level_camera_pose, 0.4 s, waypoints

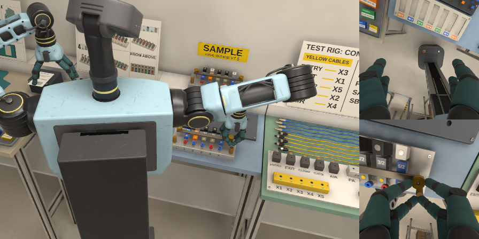R 247 919 938, 0 100 0, 100 0 -3, 19, tips 17 -18 130, 19 17 131, -19 4 131, -19 -8 130. L -400 651 942, 0 100 0, 99 0 11, 112, tips 19 66 131, 19 -66 131, -19 -66 131, -19 66 131. Base. Camera 992, 3 66 75, 100 -4 0
R562730485500600500600500497019t500500500i500500500m500500500r500500500 L400663486500600500599500511112t500500500i500500500m500500500r500500500 B500500500

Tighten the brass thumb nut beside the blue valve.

R560722485500600500600500505039t501489500i500509500m500519500r500484501
